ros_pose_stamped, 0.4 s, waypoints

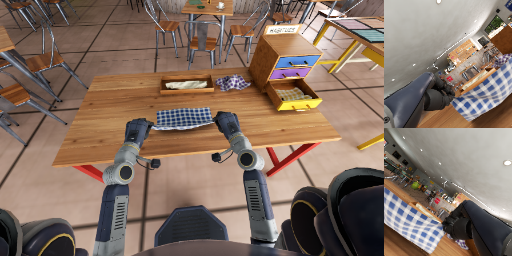R 487 -152 168, 72 16 -68, 66 14 74, 0, tips 14 44 124, 21 51 126, 4 49 126, -11 45 120, -27 49 109. L 483 138 170, 72 -15 -68, -67 14 -73, 0, tips 17 -49 123, 25 -54 127, 4 -41 123, -13 -47 122, -28 -49 109. Base. Head -6 54. Camera 104 -7 662, 58 -6 -81, -10 -100 0
right_pose: {position: {x: 0.4869, y: -0.1519, z: 0.1677}, orientation: {x: 0.576, y: 0.711, z: 0.313, w: 0.253}}
right_gripper: {position: 0.0000}
right_thumb: {thumb_x: 0.0143, thumb_y: 0.0445, thumb_z: 0.1240}
right_index: {index_x: 0.0213, index_y: 0.0513, index_z: 0.1260}
right_middle: {middle_x: 0.0042, middle_y: 0.0494, middle_z: 0.1256}
right_ring: {ring_x: -0.0115, ring_y: 0.0446, ring_z: 0.1204}
right_little: {little_x: -0.0273, little_y: 0.0492, little_z: 0.1092}
left_pose: {position: {x: 0.4830, y: 0.1383, z: 0.1702}, orientation: {x: -0.578, y: 0.712, z: -0.310, w: 0.251}}
left_gripper: {position: 0.0000}
left_thumb: {thumb_x: 0.0173, thumb_y: -0.0490, thumb_z: 0.1230}
left_index: {index_x: 0.0254, index_y: -0.0542, index_z: 0.1269}
left_middle: {middle_x: 0.0039, middle_y: -0.0414, middle_z: 0.1228}
left_ring: {ring_x: -0.0127, ring_y: -0.0469, ring_z: 0.1219}
left_little: {little_x: -0.0276, little_y: -0.0487, little_z: 0.1094}
base: {forward: 0.0000, left: 0.0000, turn_left: 0.000}
head: {pan: -0.098, tilt: 0.949}

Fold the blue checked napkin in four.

right_pose: {position: {x: 0.4989, y: -0.1493, z: 0.2181}, orientation: {x: 0.576, y: 0.712, z: 0.313, w: 0.252}}
right_thumb: {thumb_x: 0.0184, thumb_y: 0.0716, thumb_z: 0.1104}
right_index: {index_x: 0.0196, index_y: 0.0332, index_z: 0.1180}
right_middle: {middle_x: 0.0043, middle_y: 0.0414, middle_z: 0.1213}
right_ring: {ring_x: -0.0115, ring_y: 0.0445, ring_z: 0.1204}
right_little: {little_x: -0.0273, little_y: 0.0491, little_z: 0.1092}
left_pose: {position: {x: 0.4989, y: 0.1390, z: 0.2224}, orientation: {x: -0.578, y: 0.712, z: -0.311, w: 0.250}}
left_gripper: {position: 0.0002}
left_thumb: {thumb_x: 0.0182, thumb_y: -0.0719, thumb_z: 0.1113}
left_index: {index_x: 0.0189, index_y: -0.0340, index_z: 0.1181}
left_middle: {middle_x: 0.0044, middle_y: -0.0393, middle_z: 0.1216}
left_little: {little_x: -0.0279, little_y: -0.0484, little_z: 0.1093}
base: {forward: 0.0000, left: -0.0002, turn_left: 0.000}
